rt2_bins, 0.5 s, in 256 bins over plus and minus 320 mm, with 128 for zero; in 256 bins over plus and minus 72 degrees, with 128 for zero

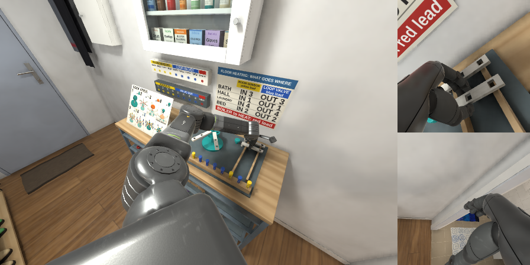R 541 -175 609, -1 0 -100, 100 0 -1, 96, tips 15 -12 123, 21 106 124, 4 106 125, -13 107 122, -28 104 102. L 558 452 42, 0 0 -100, -86 -52 0, 15, tips 15 -31 124, 24 -61 126, 6 -61 125, -10 -40 63, -21 -39 57. Base. Head 65 40. Camera 29 79 637, 32 69 -65, 90 -43 0

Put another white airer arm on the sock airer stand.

0 128 128 128 128 128 128 0 128 128 128 128 128 128 128 128 128 128 128 128 128 128 128 95 149 165 128 128 134 254 128 128 128 128 128 128 128 128 128 128 128 126 128 128 127 128 128 128 128 128
